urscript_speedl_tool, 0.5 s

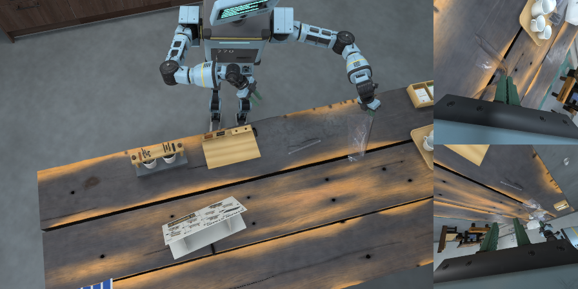R 209 1570 927, 63 71 -30, 43 0 90, 32. L 831 1695 922, 47 86 -22, 51 -46 -73, 2. Base. Camera 2741, 0 92 40, 100 0 0

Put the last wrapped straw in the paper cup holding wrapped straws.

speedl(in_tool([0.000, 0.000, 0.000, 0.00, 0.00, 0.00]), a=5) # right
rq_move(182) # right
speedl(in_tool([-0.010, -0.189, 0.043, -0.02, 0.01, 0.00]), a=5) # left
rq_move(255) # left
set_base([0.000, 0.000, 0.000])
